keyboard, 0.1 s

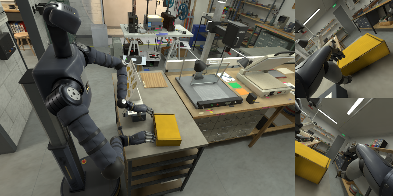R 86 865 647, 77 60 21, 60 -80 5, 36, tips 15 22 124, 21 72 125, 4 73 125, -12 73 122, -27 75 110. L 63 877 841, 45 89 3, -89 45 -5, 64, tips 15 -9 125, 21 -87 125, 4 -89 125, -12 -89 121, -27 -91 108. Base. Camera 1860, 5 63 77, 100 -8 0

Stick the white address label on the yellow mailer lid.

R> x1 L> a13 r2 w4 l3 x4 thumb 0 5 -1 index 0 -2 0 middle 0 -2 0
